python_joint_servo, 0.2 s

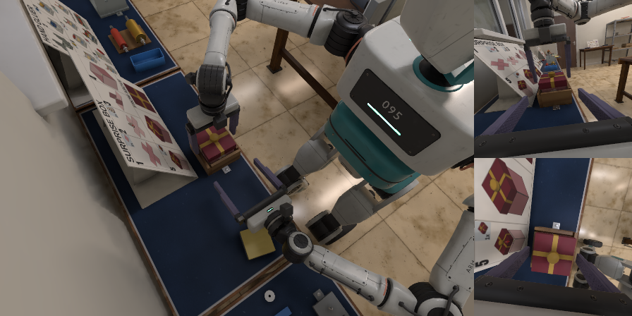R joints 91 57 -89 108 -89 92 -39, 438 -268 95, 0 0 -100, -100 0 0, 120. L joints 54 28 -78 92 131 -28 103, 439 -136 86, 1 -98 -21, -100 -1 0, 128. Torso joints 265. Camera 640 96 806, -28 -35 -89, -84 55 5
right.servo_j([1.588, 0.992, -1.545, 1.890, -1.549, 1.607, -0.673])
right.gripper.move(0.120)
left.servo_j([0.940, 0.495, -1.358, 1.610, 2.295, -0.495, 1.794])
left.gripper.move(0.128)
torso.move(0.265)

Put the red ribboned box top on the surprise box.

right.servo_j([1.618, 0.991, -1.549, 1.888, -1.527, 1.622, -0.673])
left.servo_j([0.951, 0.512, -1.359, 1.631, 2.295, -0.493, 1.809])
